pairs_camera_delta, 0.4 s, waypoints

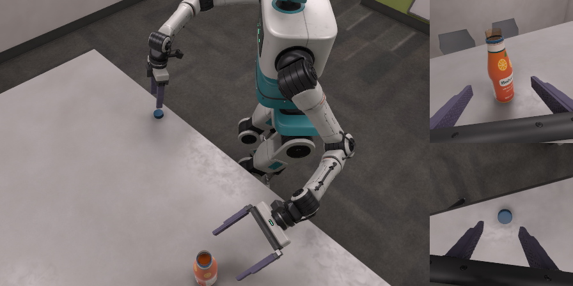R -240 -185 1232, -18 64 74, 38 74 -55, 77. L 39 314 850, -81 58 9, -46 -73 51, 128. Camera 996, 0 -57 -82

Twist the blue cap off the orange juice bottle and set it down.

R: position x=+7 y=-39 z=-21 rotation rx=-3.1 ry=-4.6 rz=+3.3 | L: position x=+29 y=-29 z=-14 rotation rx=+0.1 ry=+0.0 rz=+0.2
